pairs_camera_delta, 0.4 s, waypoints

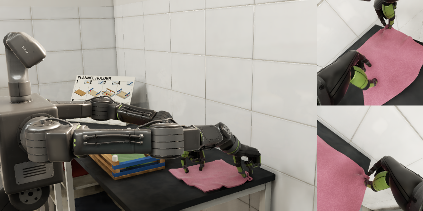R 316 238 1281, 22 93 31, 84 -33 42, 5, tips 15 32 125, 16 60 126, 6 43 75, -10 40 66, -22 39 60. L 135 241 1377, 9 99 12, -95 12 -28, 25, tips 15 -18 124, 15 -74 126, 6 -43 75, -10 -40 66, -22 -39 60. Base. Camera 549, -3 -98 -21

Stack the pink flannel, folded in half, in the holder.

R: position x=+0 y=+0 z=+0 grip=-5 thumb thumb_x=+0 thumb_y=+9 thumb_z=+0 index index_x=+2 index_y=-11 index_z=-1 middle middle_x=+0 middle_y=+0 middle_z=+0 ring ring_x=+0 ring_y=+0 ring_z=+0 little little_x=+0 little_y=+0 little_z=-1 | L: position x=+0 y=+3 z=+1 rotation rx=+0.1 ry=-0.1 rz=-0.1 grip=-2 thumb thumb_x=+1 thumb_y=-3 thumb_z=+1 index index_x=+0 index_y=-1 index_z=-1 middle middle_x=+0 middle_y=+0 middle_z=+0 ring ring_x=+0 ring_y=+0 ring_z=+0 little little_x=+0 little_y=+0 little_z=+0
